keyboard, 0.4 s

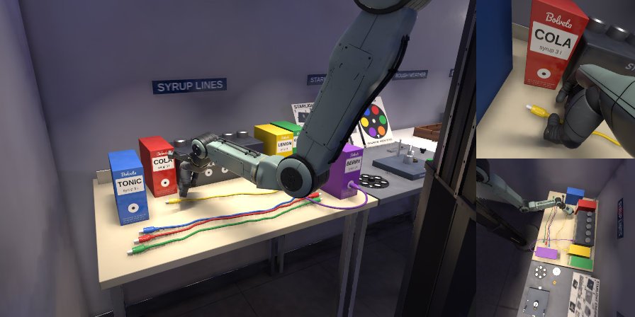R -210 477 979, -28 96 -6, -21 0 98, 14, tips 22 33 129, 23 80 130, 8 52 90, -13 48 80. Base. Camera 1364, 0 33 94, 100 1 0

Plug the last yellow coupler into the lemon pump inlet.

> a3 f10 s1
